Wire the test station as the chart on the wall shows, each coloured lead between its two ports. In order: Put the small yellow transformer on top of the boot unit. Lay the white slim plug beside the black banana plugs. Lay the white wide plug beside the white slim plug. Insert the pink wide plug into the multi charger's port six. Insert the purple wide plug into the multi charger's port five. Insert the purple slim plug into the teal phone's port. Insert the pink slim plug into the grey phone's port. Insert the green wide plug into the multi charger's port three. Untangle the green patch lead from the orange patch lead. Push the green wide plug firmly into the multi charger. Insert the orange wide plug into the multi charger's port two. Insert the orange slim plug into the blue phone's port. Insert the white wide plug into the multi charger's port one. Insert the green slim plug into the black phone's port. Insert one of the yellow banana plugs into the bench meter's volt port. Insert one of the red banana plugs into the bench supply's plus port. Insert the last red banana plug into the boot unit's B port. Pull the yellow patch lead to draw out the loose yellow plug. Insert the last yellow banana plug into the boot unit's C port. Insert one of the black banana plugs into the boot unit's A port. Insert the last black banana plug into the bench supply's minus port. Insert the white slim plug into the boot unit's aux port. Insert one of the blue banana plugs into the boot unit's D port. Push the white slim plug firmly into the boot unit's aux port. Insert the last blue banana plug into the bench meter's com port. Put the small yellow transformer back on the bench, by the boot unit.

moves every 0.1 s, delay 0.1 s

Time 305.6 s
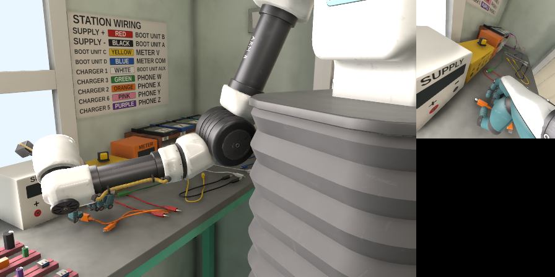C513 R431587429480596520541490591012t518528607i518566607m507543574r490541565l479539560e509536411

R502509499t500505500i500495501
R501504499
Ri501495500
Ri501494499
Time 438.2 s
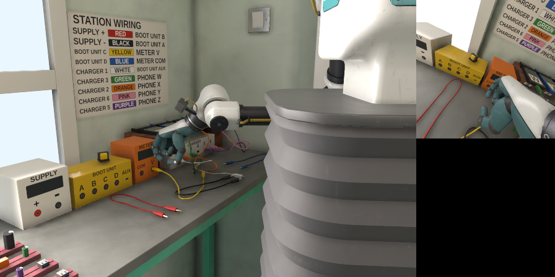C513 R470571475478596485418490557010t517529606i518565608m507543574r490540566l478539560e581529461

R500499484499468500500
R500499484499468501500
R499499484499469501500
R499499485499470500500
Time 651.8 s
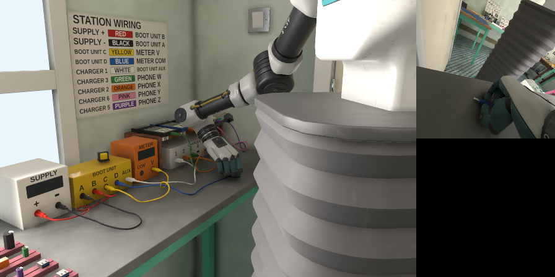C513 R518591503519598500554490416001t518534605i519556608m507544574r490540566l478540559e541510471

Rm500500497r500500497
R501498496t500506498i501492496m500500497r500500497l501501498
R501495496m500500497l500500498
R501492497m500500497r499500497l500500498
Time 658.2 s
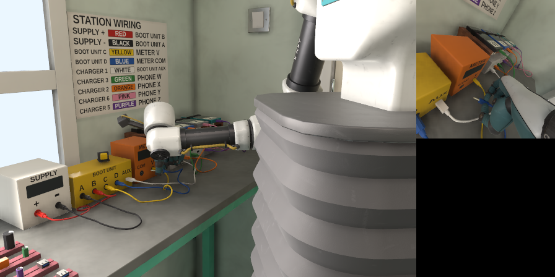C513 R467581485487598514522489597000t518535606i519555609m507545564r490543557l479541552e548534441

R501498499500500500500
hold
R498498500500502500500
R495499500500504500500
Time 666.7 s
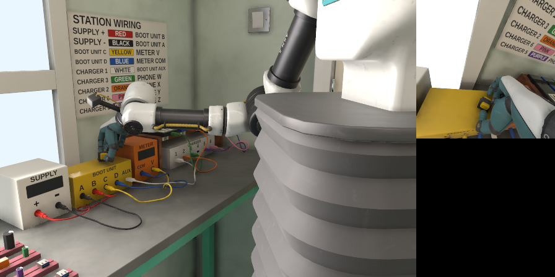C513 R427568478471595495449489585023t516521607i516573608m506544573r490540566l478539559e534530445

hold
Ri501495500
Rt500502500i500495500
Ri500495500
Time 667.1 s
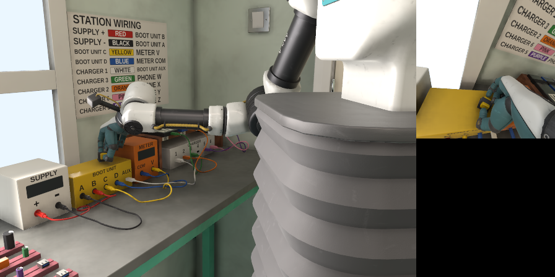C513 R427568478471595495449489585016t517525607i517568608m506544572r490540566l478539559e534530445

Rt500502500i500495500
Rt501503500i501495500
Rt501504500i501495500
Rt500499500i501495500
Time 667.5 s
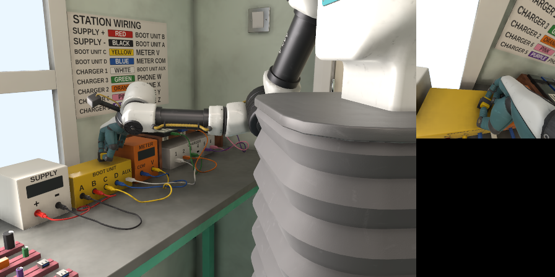C513 R427568478471595495449489585011t518527607i518562608m506544572r490540566l478539559e534530445

Rt499501499i500498499
Rt500504498i501496497m500500499r500500498l500500498
Rt500507497i501495496m500500497r500500497l501500497
hold
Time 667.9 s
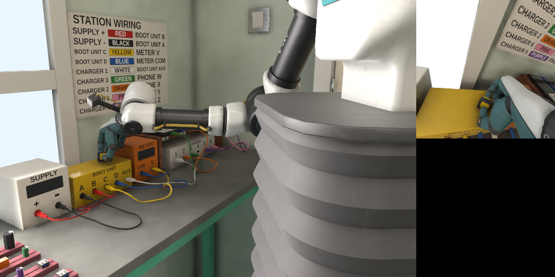C513 R427568478471595494449489585010t518528607i518561608m506544572r490540565l478539558e534530445

Rm500500497r500500497l501501497
Rm500500497r500500497
R500498499t500504498m500500497l500501498
R500494499m500500497r500500497l500500498
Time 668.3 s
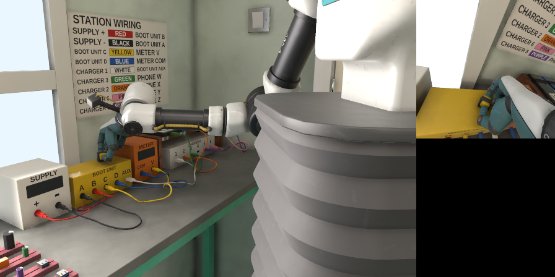C513 R427568478471595494449489585009t518530606i518563608m506544567r490540561l479540555e534530445

R500490499
R500486499i501493497m500500497r500501497l500501498
R501484499
R501483498
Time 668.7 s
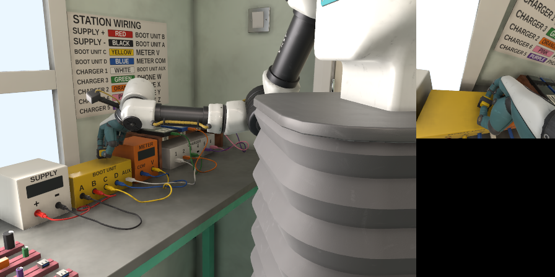C513 R427565478471595494449490585009t518530607i518562608m506544564r490541558l479541552e534530446

R501488498m500501499r499501499l500501499
R500494499
hold
Rr500501499
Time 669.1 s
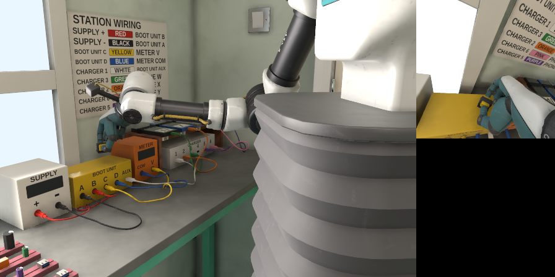C513 R427562478471595494449490585009t518530607i518562608m506545563r490542557l478542551e534529447

hold
R503498498
R509497496500501500500
R518497492500503500500
R529497489500505500500
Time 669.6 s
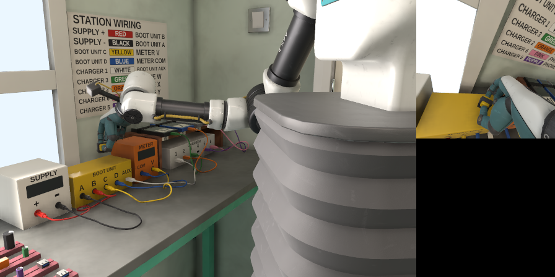C513 R428562477471595494449490586009t518530607i518562608m506545563r490543556l478542551e535529448

R537497487500506500500
R542497486501507500500
R543501487500507500500
R542507489500507500500
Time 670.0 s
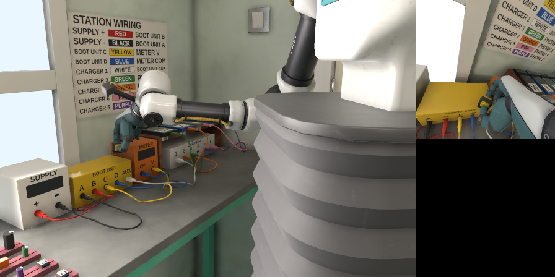C513 R441561474470595497456489589009t518530607i518562608m506545563r490543556l478542551e547529450

R538516492500506499500
R531526494500504499500
R521532497500503499500
R513534499
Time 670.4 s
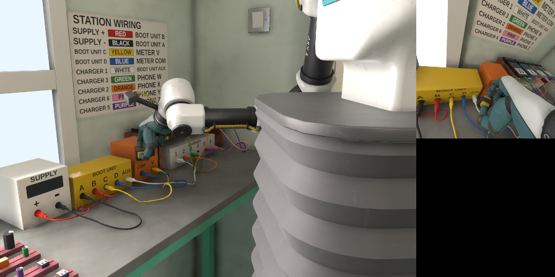C513 R456567471470595499463489592009t518530607i518562608m506545563r490543556l478542551e561529450

R507528499500500500500
R503520500
R501511499
R500504499
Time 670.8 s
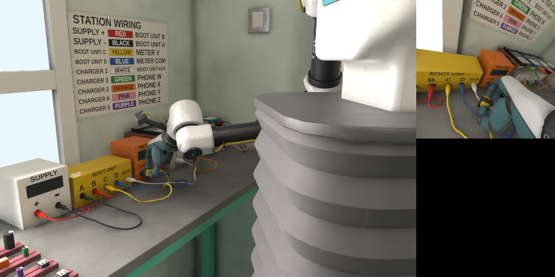C513 R460578471471596500464489593009t518530607i518562608m506545563r490543556l478542551e564531446

hold
hold
R500505500
R500510500
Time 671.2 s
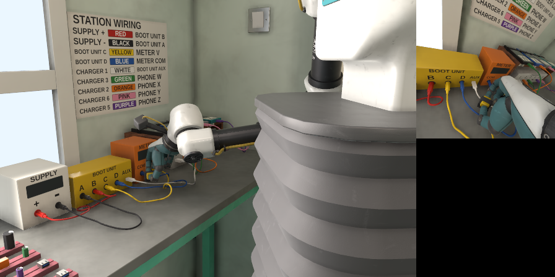C513 R460580471470596500464489593009t518530607i518562608m506545563r490543556l478542551e564531445

R500513499
R499512499
R499510499
R499508499t500506497i501491497
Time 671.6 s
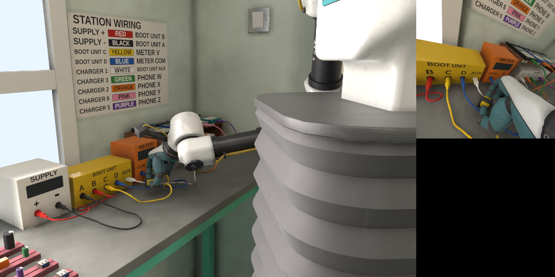C513 R460585471471596500464489593009t518530607i518562608m506545563r490543556l478542551e564532443

R499506498
R499504499
R500502499
hold
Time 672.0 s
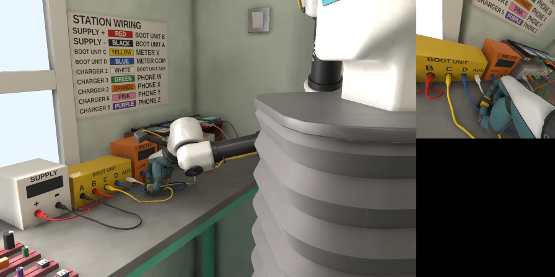C513 R460588471471596500464489593009t518530607i518562608m506545563r490543556l478542551e563533441

hold
hold
Rt500506497i502492497m500500501
R500500499t499502498i500497498m500499505r500499502l500500502
Rt499499499i500503499m500499509r500498507l501497505
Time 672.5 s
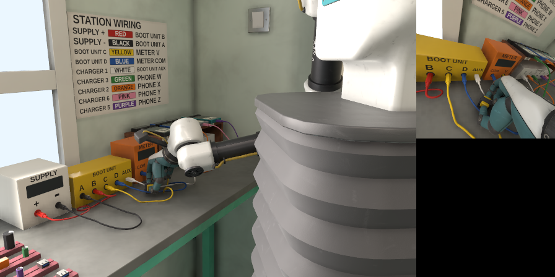C513 R460588471470596500464489593009t518530607i518562608m506545563r490543556l478542551e563533441

Rt499497499i499505499m500501508r500498509l501498504
Ri499505500m500500506l501498506
Rt499497500r500500504
Rt498493500i499505500
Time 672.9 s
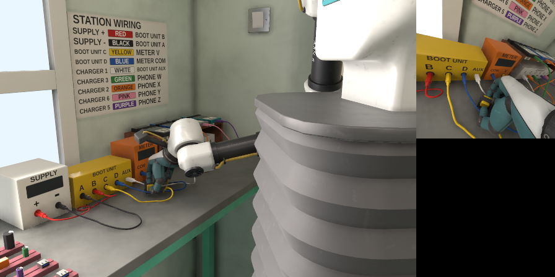C513 R460588471471596500464489593014t518527606i517567607m506545572r490540565l479539556e563533441

Rt498493500i499505500m500500501
Rt499494500i499505500m500500501
hold
R499497499t501501501i500502500
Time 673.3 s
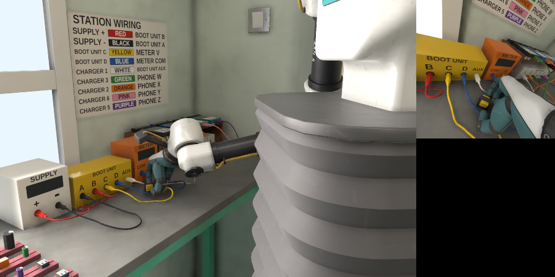C513 R460588471471596500464489593023t516520606i517572608m506544574r490540566l479539559e563533441

R500495499
R500492499t500502500
R500489499i500499500
R499485499t500501500i500498500
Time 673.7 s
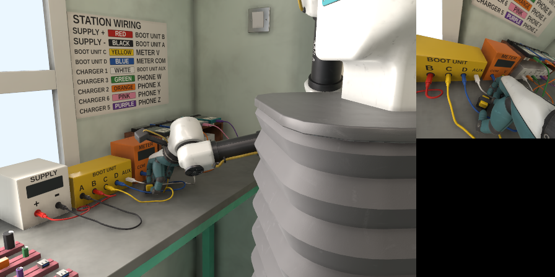C513 R460587471471596500464489593023t517521607i517574608m506544574r490540566l479539559e563533441

R499482498
R501477498500502500500
R506471498500506501500
R515463499499510503500
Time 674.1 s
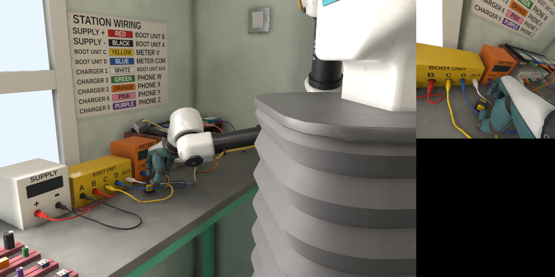C513 R460581471470596500465489593021t516522607i517572608m506544574r490540566l479539559e564532444

R525457498499515504500
R533454499499517505500
R539454500499519506500
R540457501500518506500
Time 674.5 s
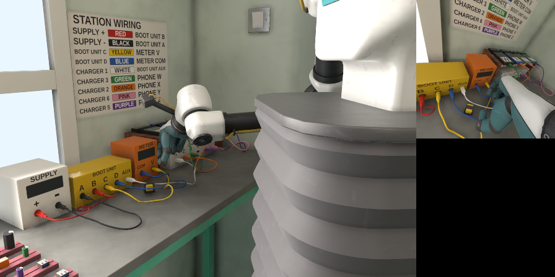C513 R469565471466594504482489598021t516522607i517572608m506544574r490540566l479539559e570526451

R537463501500517505500
R528473500500513503500
R518484498500508502500
R509492498500505501500
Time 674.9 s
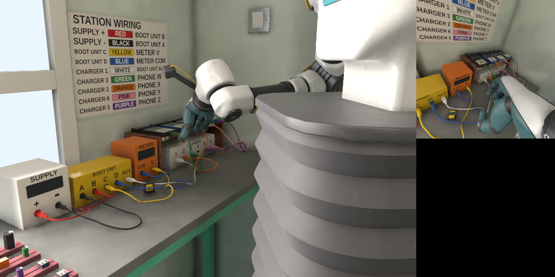C513 R483551472461591511505489599021t516522607i517572608m506544574r490540566l479539559e577509467

hold
hold
hold
hold
hold
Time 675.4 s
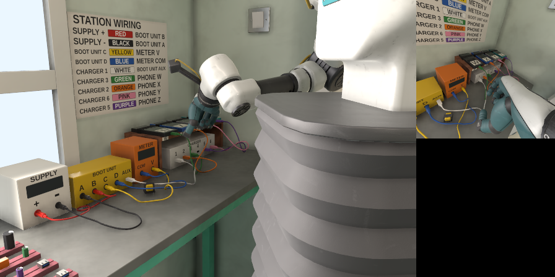C513 R486549472460591513509490599021t516522607i517572608m506544574r490540566l479539559e577505470

R498500498
hold
hold
R498499498
hold
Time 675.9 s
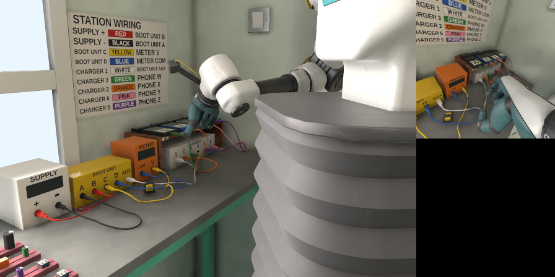C513 R485549472460591513509490599021t516522607i517572608m506544574r490540566l479539559e577506470

hold
hold
hold
hold
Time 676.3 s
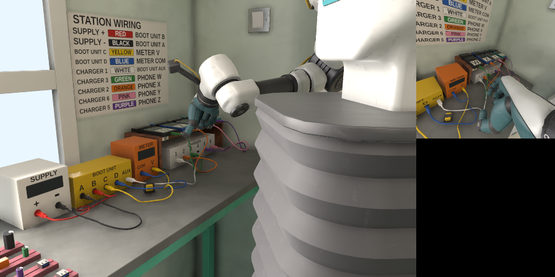C513 R485549472460591513509490599021t516522607i517572608m506544574r490540566l479539559e577506469

hold
hold
hold
hold
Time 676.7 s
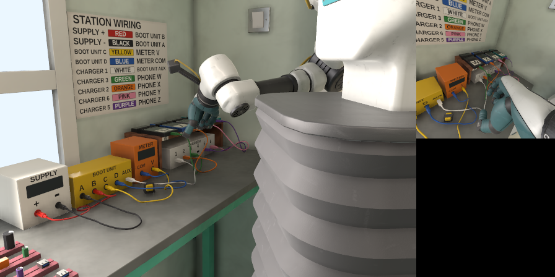C513 R485549472460591513509490599021t516522607i517572608m506544574r490540566l479539559e577506469

done
